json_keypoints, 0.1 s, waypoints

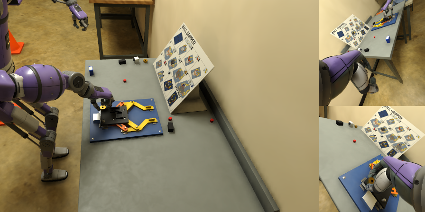R 422 -300 895, -1 1 -100, 93 37 -1, 17, tips 16 30 124, 24 61 125, 6 64 125, -10 43 56. L 326 311 957, -1 0 -100, -70 72 1, 17, tips 17 -25 107, 17 -69 108, 6 -44 74, -10 -40 66. Base. Camera 454 -982 1575, 23 68 -70, 97 -22 10
{"right": {"points": [423.2, -300.8, 1015.5, 404.8, -306.7, 895.6, 439.3, -292.9, 895.4], "thumb": [15.7, 30.3, 123.8], "index": [24.0, 61.1, 124.9], "middle": [6.4, 63.8, 124.8], "ring": [-9.9, 42.7, 56.2]}, "left": {"points": [327.3, 311.4, 1077.2, 313.1, 324.0, 957.3, 338.7, 297.8, 957.1], "thumb": [17.4, -24.7, 106.5], "index": [16.9, -69.1, 107.8], "middle": [6.4, -43.6, 74.5], "ring": [-10.0, -40.4, 65.9]}, "base": [0.0, 0.0, 0.000]}

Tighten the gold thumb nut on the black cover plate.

{"right": {"points": [424.0, -301.0, 1015.6, 412.7, -300.6, 895.6, 434.9, -302.6, 895.6], "thumb": [14.8, 48.3, 117.8], "index": [22.2, 52.4, 122.0], "middle": [5.7, 54.7, 122.1], "ring": [-9.9, 42.3, 56.3]}, "left": {"points": [328.7, 311.1, 1077.0, 314.2, 324.0, 957.1, 340.2, 297.1, 956.9], "thumb": [17.6, -24.2, 106.5], "index": [17.5, -70.0, 107.7], "middle": [6.3, -43.9, 74.5], "ring": [-10.0, -40.7, 65.4]}, "base": [0.4, 0.7, 0.000]}
